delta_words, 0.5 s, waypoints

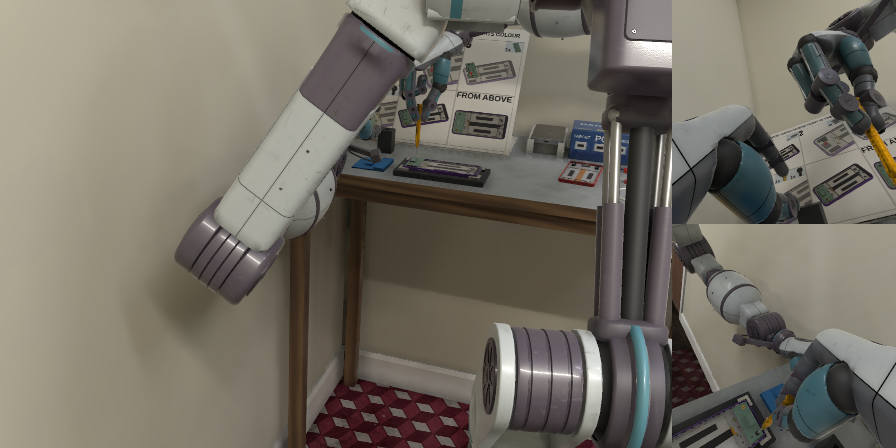R 182 316 1445, -5 99 -9, -97 -8 -25, 0, tips 22 49 152, 25 67 154, 9 56 79. L 97 349 1528, 44 36 82, 4 91 -42, 12, tips 22 -35 154, 23 -82 155, 9 -54 92. Base. Camera 1254, 1 37 93, 100 -3 0

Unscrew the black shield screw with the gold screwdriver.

R down 3 ccw 15t503517494i503484494m500500501 L right 0 open 1t500500500i500500500m500500500 B500500500
